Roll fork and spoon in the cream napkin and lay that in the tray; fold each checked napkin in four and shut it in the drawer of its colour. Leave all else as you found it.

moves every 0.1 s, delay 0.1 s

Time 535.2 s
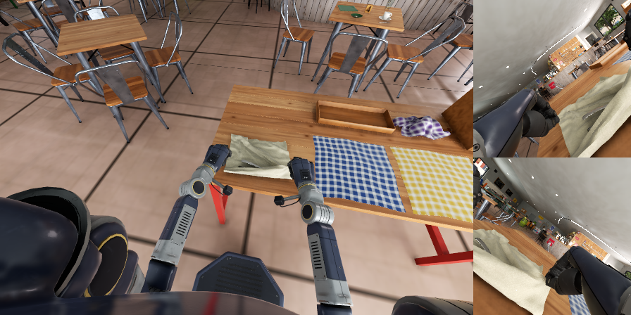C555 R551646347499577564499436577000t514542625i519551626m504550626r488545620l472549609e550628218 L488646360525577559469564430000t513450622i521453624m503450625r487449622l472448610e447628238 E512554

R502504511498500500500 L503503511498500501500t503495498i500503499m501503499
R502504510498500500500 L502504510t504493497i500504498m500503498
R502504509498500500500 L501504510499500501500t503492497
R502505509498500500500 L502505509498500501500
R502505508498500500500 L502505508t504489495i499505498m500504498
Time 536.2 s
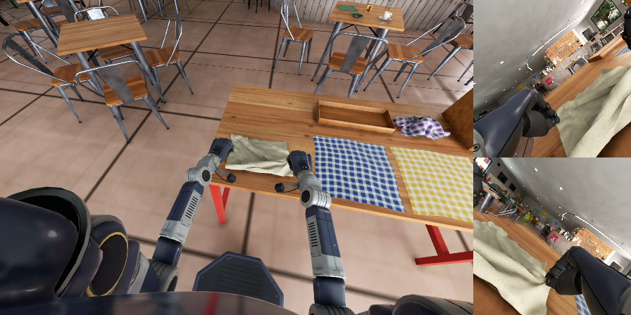C555 R553651356499581559499441581000t514542625i519551626m504550626r488545620l472549609e551630228 L490651369524581554468559426000t513450622i521453624m503450625r487449622l472448610e447630248 E512554

R500499499 Li499503499
Lt504492497i499504498
Lt504493497i500504498
Lt504494498i500503499
Lt504492496i500504498m500504498
Lt503492497
Lt503494497i499504498m500503498
Lt504490496i499505498m501504498
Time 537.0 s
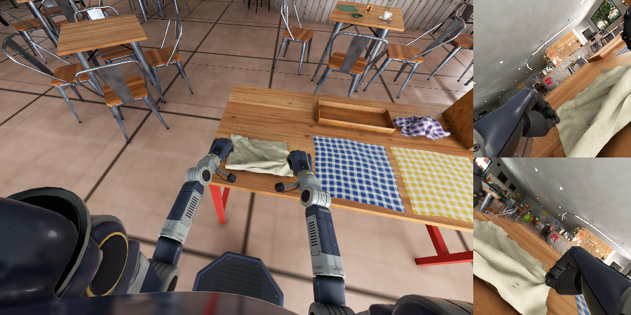C555 R553651357499581559499441581000t514542625i519551626m504550626r488545620l472549609e551630228 L490651369524581554468559426000t513451622i521453624m504450625r487449622l472448610e447630248 E512554

Lt504489496
Lt504488495i499506497
Lt504490496i499505498
Lt504492496i500504498m500504498
Lt504491496i500505498
hold
Lt504489496i499505498
Lt504490496
Lt504491496
Lt503493497i499504498
hold
Lt504491496i500505498
Lt504490496i500505498
hold
Lt503491496
Li499504498
hold
hold
Lt504490496i499505498
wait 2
Lt504491496
Lt504492496i499504498
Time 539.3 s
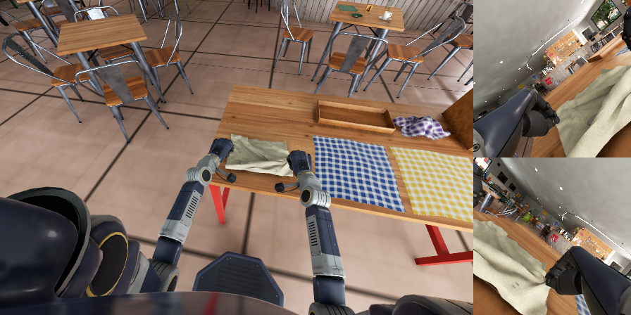C555 R553651356499581559499441581000t514542625i519551626m504550626r488545620l472549609e551630228 L490651369524581554468559426000t512451622i520453624m503450625r487449622l472448610e447630248 E512554

hold
Lt504490496i499505498
Lt504487495i500506498m501505498
Li500506497
Lt504492497i500504498m501504498
Lt503495498i499502499m500503499
Lt503493497i499504499
Lm500504498
Lt503495498i500503499m501503499
